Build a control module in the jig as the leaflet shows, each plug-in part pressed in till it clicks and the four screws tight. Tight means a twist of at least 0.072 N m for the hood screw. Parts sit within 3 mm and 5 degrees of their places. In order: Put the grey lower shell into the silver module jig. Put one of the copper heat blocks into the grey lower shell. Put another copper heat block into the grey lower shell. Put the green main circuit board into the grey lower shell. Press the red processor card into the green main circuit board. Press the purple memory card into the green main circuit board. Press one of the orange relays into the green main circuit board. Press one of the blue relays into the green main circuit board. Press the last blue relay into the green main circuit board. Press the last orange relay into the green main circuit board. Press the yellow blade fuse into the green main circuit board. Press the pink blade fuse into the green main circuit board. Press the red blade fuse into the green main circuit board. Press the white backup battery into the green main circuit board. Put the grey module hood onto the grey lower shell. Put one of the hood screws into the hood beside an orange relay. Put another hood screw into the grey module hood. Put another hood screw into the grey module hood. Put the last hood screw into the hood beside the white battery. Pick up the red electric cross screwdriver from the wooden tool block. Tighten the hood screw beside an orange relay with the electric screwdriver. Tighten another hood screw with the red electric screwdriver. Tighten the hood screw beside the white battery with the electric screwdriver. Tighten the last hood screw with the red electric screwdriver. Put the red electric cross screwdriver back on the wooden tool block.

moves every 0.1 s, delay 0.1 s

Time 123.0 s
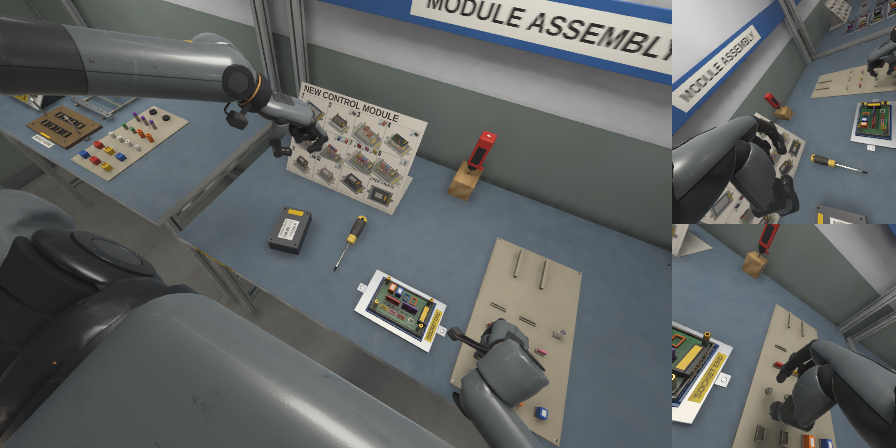C557 R583673285499600496572503570015t516525623i525568625m506543575r487540567e592607182 L482606366499600501407500463016t518476608i526431609m506456575r487460567e399527300 E529556

R537503467e513470472
R537503466499500501500
R537503466
R535504467500499500500
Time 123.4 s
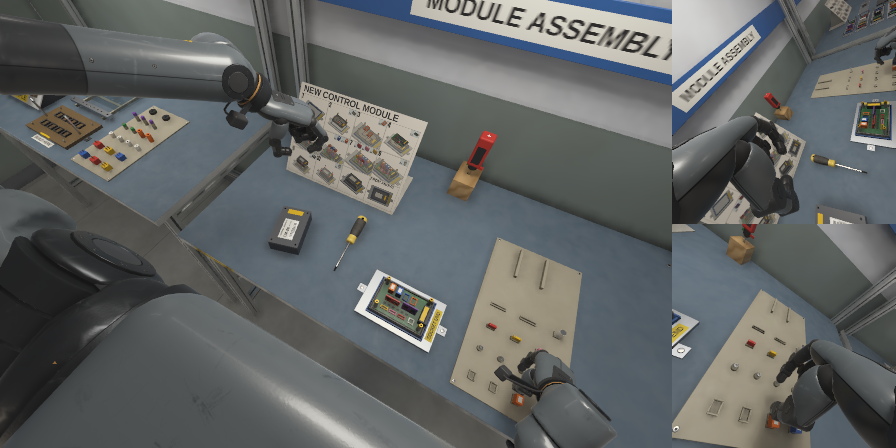C557 R602675268498600495571504570015t516525623i525568625m506543575r487540567e598593170 L482606366499600501407500463016t518476608i526431609m506456575r487460567e399527300 E529556

R529508473
R521513480500500500500
R512517488e499500499
R505518494
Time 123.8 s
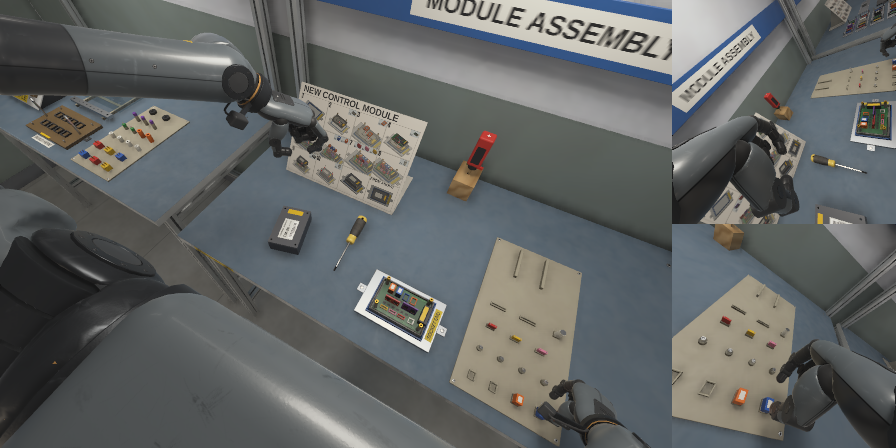C557 R614678257498600495570505571015t516525623i525568625m506543575r487540567e600584163 L482606366499600501407500463016t518476608i526431609m506456575r487460567e399527301 E529556

R501516498
R499512499
R499507500
hold
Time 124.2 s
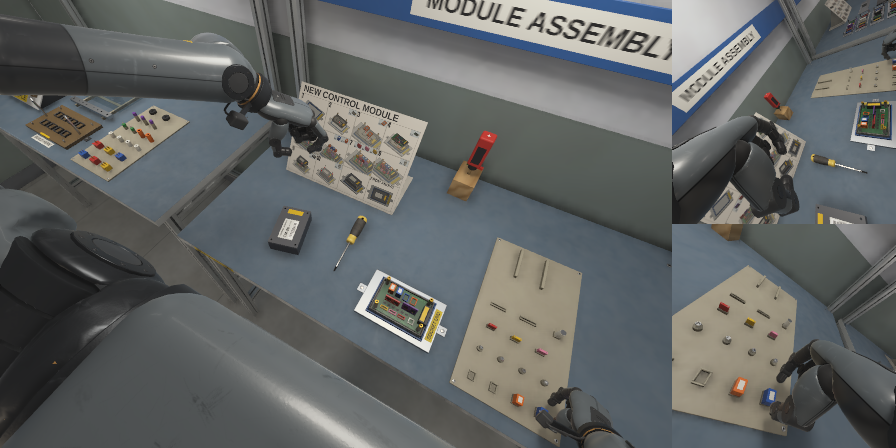C557 R616685255498600495570505571015t516525623i525568625m506543575r487540567e598587164 L482606366499600501407500463016t518476608i526431609m506456575r487460567e399527300 E529556

hold
R500500499
hold
R500504499
R500508499
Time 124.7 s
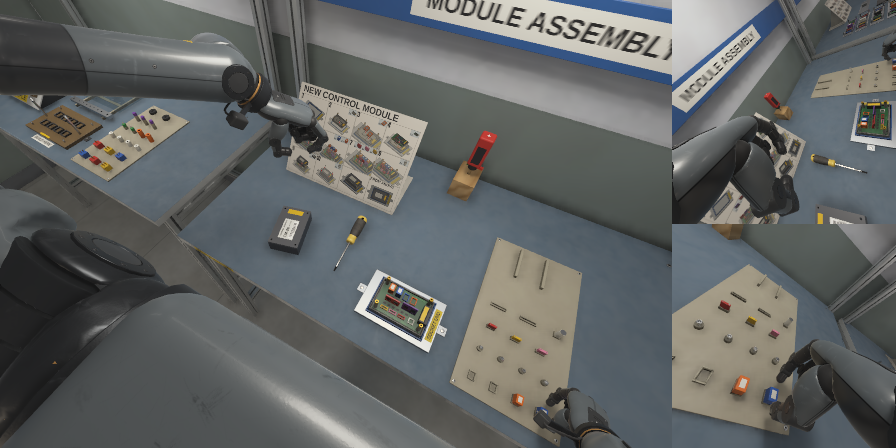C557 R616686255498600495570505571015t516525623i525568625m506543575r487540567e598588164 L482606366499600501407500463016t518476608i526431609m506456575r487460567e399527300 E529556

R500509499
R501508500
R501505500
hold
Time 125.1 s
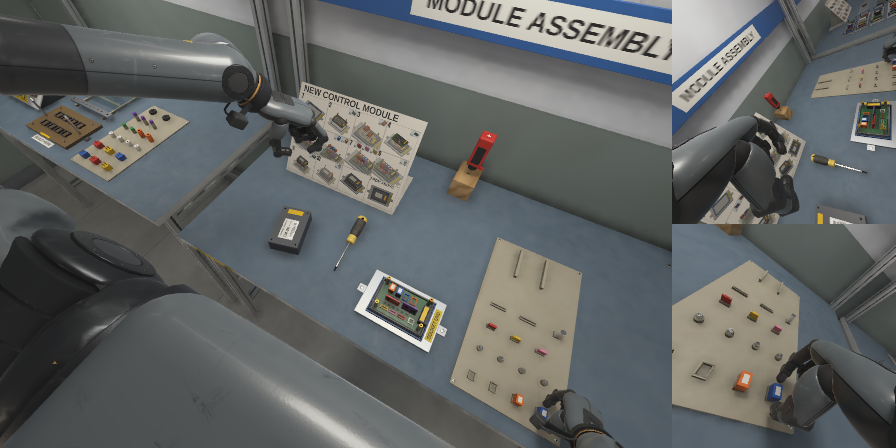C557 R616689255498600495570505571015t516525623i525568625m506543575r487540567e597590165 L482606366499600501407500463016t518476608i526431609m506456575r487460567e399527300 E529556

hold
Rt501503500i500497500
Rt500505500i499495500
Ri499495500
Rt500504500i500495500
Rt500503500i499494500
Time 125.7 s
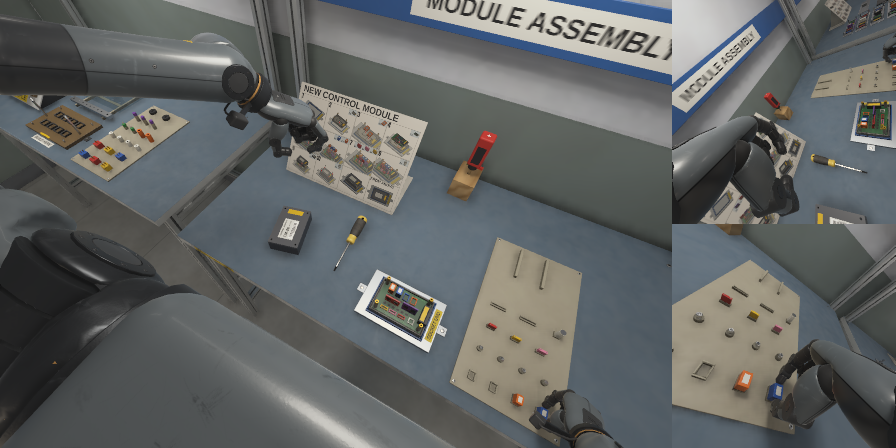C557 R616690255498600495570505571010t517528623i525565625m506543575r487540567e596591165 L482606366499600501407500463016t518476608i526431609m506456575r487460567e399527300 E529556

Rt500499500i500499500
Rt501506498i500492497m500500499r500500499
Rt502515496i499486494m500500497r500500497
Rt502521493i498481492
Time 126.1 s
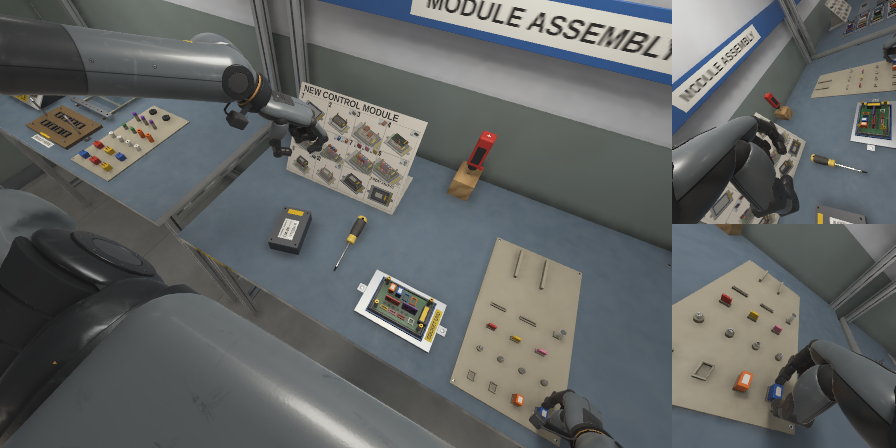C557 R616690255498600495570505571007t516529623i525562625m506543575r487540567e596591165 L482606366499600501407500463016t518476608i526431609m506456575r487460567e399527300 E529556

Rm500500497r500500497
Ri498481492m500500497r500500497
Rt504519494m500500497r500500497
Rt505519494m500500497r500500497
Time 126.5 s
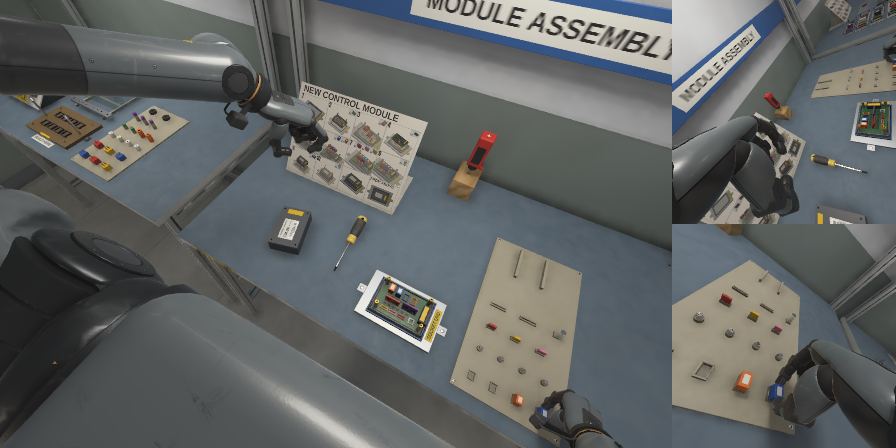C557 R616690255498600495570505571004t515532623i525561624m506544571r487540563e596591165 L482606366499600501407500463016t518476608i526431609m506456575r487460567e399527300 E529556

Rm500500497r500500497
hold
R500498500m500500497r500501497
R500489499
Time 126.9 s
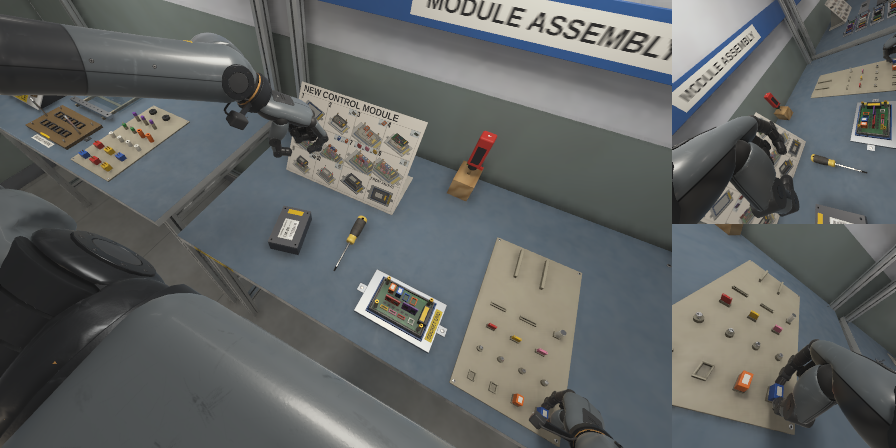C557 R616690255498600495570505571004t515531623i525561624m506544567r487540559e596591165 L482606366499600501407500463016t518476608i526431609m506456575r487460567e399527300 E529556

R499478499
R497469502m500501498r500501499e513479496
R493465508
R481472520
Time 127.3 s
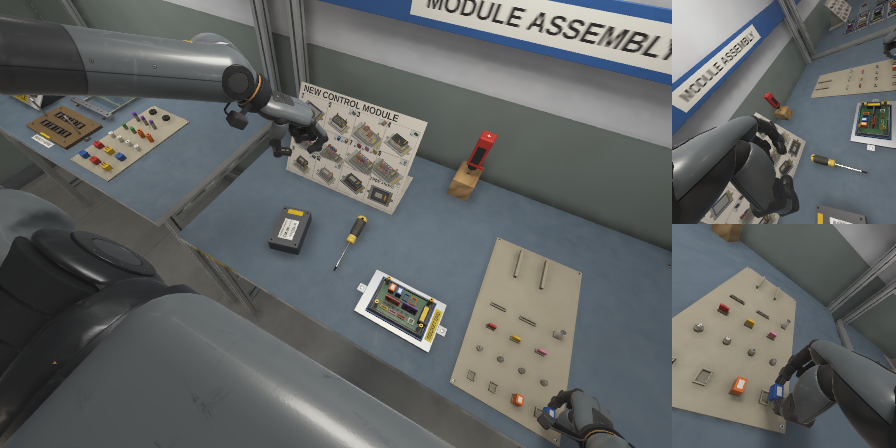C557 R615681255498600496570504571004t515531623i525561624m506544565r487542557e599585163 L482606366499600501407500463016t518476608i526431609m506456575r487460567e399527300 E529556

R469483530500501500500
R462490537
R460493538500501500500e492534526
R460495538500501500500e491534530
